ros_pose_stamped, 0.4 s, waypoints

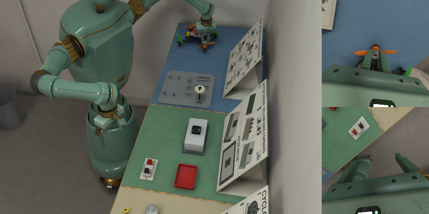R 539 -435 1067, 0 0 -100, 0 -100 0, 110. L 373 515 927, 0 0 -100, -78 -63 0, 21. Base. Camera 1234 -984 2006, -46 56 -68, 80 60 -4
right_pose: {position: {x: 0.5391, y: -0.4346, z: 1.0666}, orientation: {x: -1.000, y: 0.000, z: 0.000, w: 0.000}}
right_gripper: {position: 0.1100}
left_pose: {position: {x: 0.3731, y: 0.5150, z: 0.9269}, orientation: {x: -0.903, y: 0.429, z: 0.000, w: 0.001}}
left_gripper: {position: 0.0208}
base: {forward: 0.0000, left: 0.0000, turn_left: 0.000}

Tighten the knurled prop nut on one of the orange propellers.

right_pose: {position: {x: 0.5389, y: -0.4346, z: 1.0663}, orientation: {x: -1.000, y: 0.000, z: 0.000, w: 0.000}}
left_pose: {position: {x: 0.3725, y: 0.5153, z: 0.9264}, orientation: {x: -0.849, y: 0.528, z: -0.001, w: 0.000}}
left_gripper: {position: 0.0151}
base: {forward: 0.0004, left: 0.0003, turn_left: 0.000}
